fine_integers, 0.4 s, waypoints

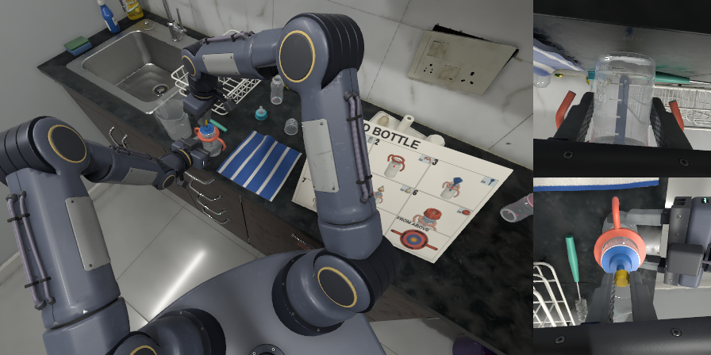R 601 -64 156, 19 14 -97, -59 81 0, 15. L 604 -65 51, 55 -75 -37, 80 60 0, 56. Base. Head -23 59. Camera 36 -26 716, 47 -20 -86, -39 -92 0
60143,-6430,15640,-9041,27654,1067,1517,60393,-6471,5071,9002,17898,-6113,5604,0,0,0,-3984,10291

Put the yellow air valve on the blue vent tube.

60142,-6431,15292,-8808,27715,1056,819,60353,-6415,4903,9035,17949,-6081,4608,10,8,2,-3958,10277
